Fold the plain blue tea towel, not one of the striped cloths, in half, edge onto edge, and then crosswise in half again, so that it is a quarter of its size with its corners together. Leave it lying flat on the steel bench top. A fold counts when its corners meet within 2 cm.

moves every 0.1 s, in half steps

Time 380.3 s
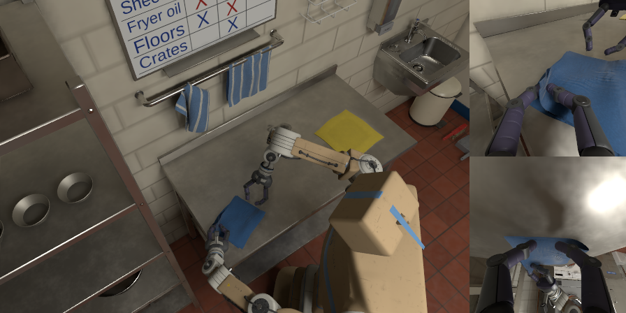C555 R504849431466582454581500442030t500474645i500520644e532747434 L468849402503543590600500496000t500506646i500491649e510793307

R498500494
R500500493
R501500494
R502500496
R501498497
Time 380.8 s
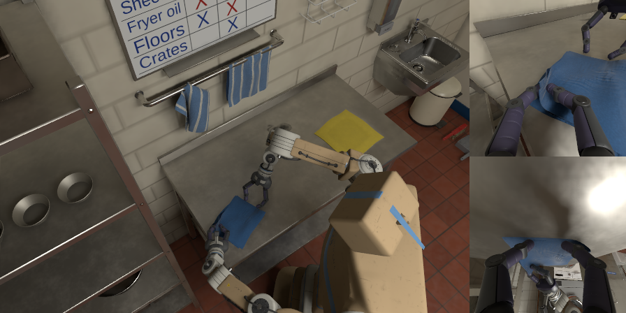C555 R504850430466582454581500442045t500469646i500530646e531748433 L468849402503543590600500496000t500506646i500491649e510793307

hold
hold
hold
R504500495
R506502494
R506504494
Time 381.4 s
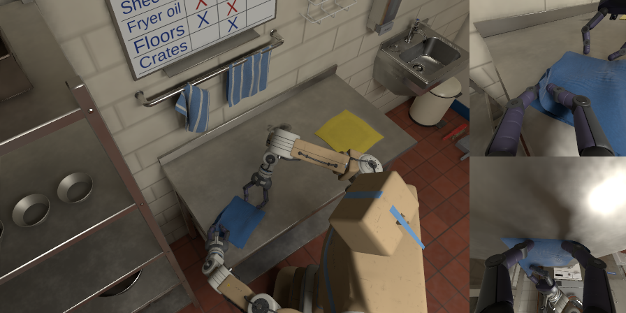C555 R504850430466582454581501442045t500469646i500530646e531748433 L468849402503543590600500496000t500506646i500491649e510793307

R504504495
R503502498
R502502499
Ri500501501 L505490497
L505486497
L504484495
